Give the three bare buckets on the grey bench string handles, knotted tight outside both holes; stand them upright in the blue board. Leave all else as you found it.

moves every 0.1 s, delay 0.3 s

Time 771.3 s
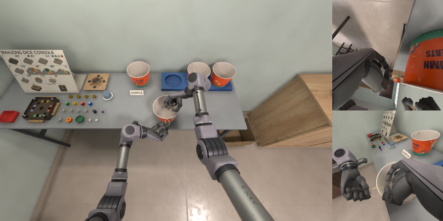C562 R506656336473573437418517555004t516533608i522560610m505544574r489540566l473538559e542617273 L504667316585488551462419545000t514458608i521451609m505455563r488457556l472460551e447650223 E500562

hold
L500500500
hold
Rt500499500
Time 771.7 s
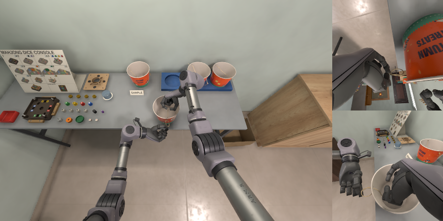C562 R504659338486583446411513544004t516533608i522560610m505544574r489540566l473538559e537612276 L504669315592480535470409528000t514458608i521451609m505455563r488457556l472460551e446650224 E500562

R499504498501496499500 L500502500500500499500
R498508496502491497500 L500505501500500498500
R495515493504484494500 L500510501500500496500
R493522491506478491500 L500514502501499495500
R493522491506478491500 L500513502501499495500
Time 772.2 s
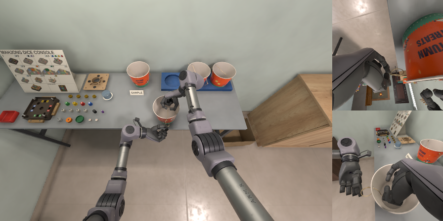C562 R504660338488584447410514541005t515532608i522560610m505544574r489540566l473538559e536610276 L504670315592479535469409528000t514458608i521451609m505455563r488457556l472460551e446650225 E500562

R495516493504482493500 L500509501500500496500
R498509496503490496500e494469513 L500505501
Re498486506
R500502499500499500500
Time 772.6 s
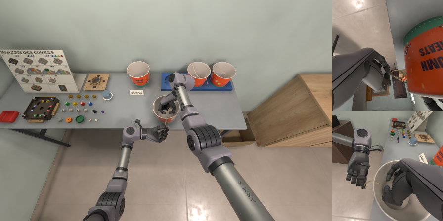C562 R502667335510587452404521519005t515532608i522560610m505544574r489540566l473538559e532602280 L504674315590474535464411527000t514458608i521451609m505455563r488457556l472460551e446649226 E500562

hold
R500500500
hold
hold
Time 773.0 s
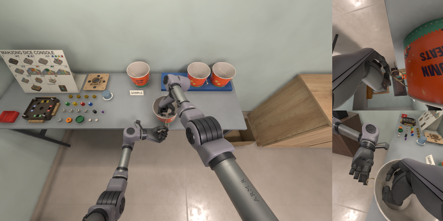C562 R502670334517588456403524510005t515532608i522560610m505544574r489540566l473538559e530594282 L504675316590472535462412527000t514458608i521451609m505455563r488457556l472460551e446649226 E500562

hold
hold
hold
R500501500
